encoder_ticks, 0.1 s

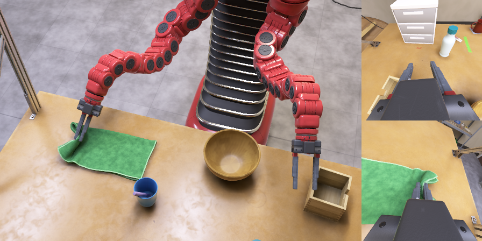R joints 56 20 -25 17 -17 -29 -35, 776 -449 60, 75 -16 -64, 1 -97 26, 7. L joints -21 27 28 15 21 -29 -5, 822 347 201, 80 20 -57, 24 -97 0, 47. Torso joints 421. Camera 1541 177 1409, -56 -17 -81, -29 96 0
2682,2273,1760,2245,1858,1723,1649,7,1807,2353,2365,2218,2289,1713,1986,47,421

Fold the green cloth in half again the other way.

2519,2245,1740,2291,1617,1715,1576,4,1806,2353,2365,2218,2289,1713,1986,47,421
